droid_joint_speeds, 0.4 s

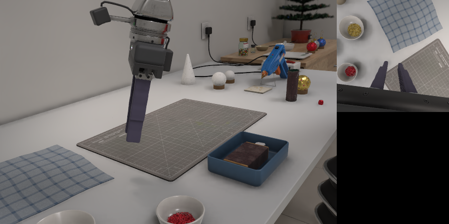R joints -10 51 64 -3 53 8, 788 122 95, 23 0 -97, 6 -100 2, 30. Camera 770 669 314, -9 -94 -32, -99 11 -5

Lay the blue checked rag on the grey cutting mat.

[0.01, 0.58, -0.91, -0.08, 0.24, 0.37, 0.76]
